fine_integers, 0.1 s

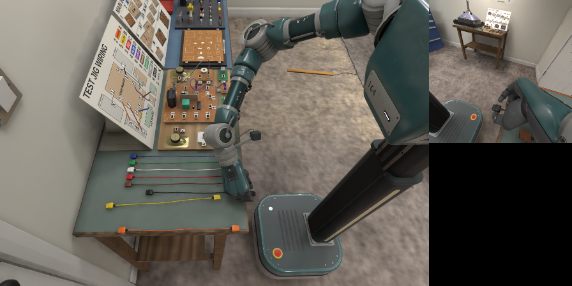R 318 33 789, -47 0 -88, 1 100 0, 13, tips 15 27 124, 15 67 125, 6 43 74, -10 41 66, -21 39 60. Base. Camera 455 369 1550, -3 -57 -82, -100 3 1
31814,3344,78933,-96,-26517,38,1336,1491,2670,12415,1491,6724,12475,644,4289,7388,-1010,4074,6553,-2141,3922,5971,0,0,0

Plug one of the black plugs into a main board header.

31816,3313,78708,-96,-26518,36,1348,1512,2681,12416,1474,6683,12466,636,4307,7420,-1010,4075,6541,-2134,3961,5924,2,15,0
